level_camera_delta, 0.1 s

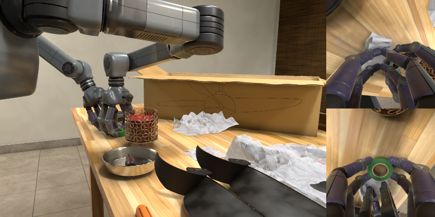R -176 279 1019, 1 100 0, -70 0 -71, 35, tips 23 -27 176, 22 27 175, -22 31 175, -22 -32 175. L -218 275 1073, 48 86 -18, 75 -50 -42, 0, tips 22 7 177, 22 -6 177, -22 -7 177, -22 6 177. Camera 296, 0 18 98, 100 0 0

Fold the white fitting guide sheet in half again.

R499500501500500500485t499514495i500480494m500478494r500522494 L501502500500500499501t500483492i500524487m500524488r500475487
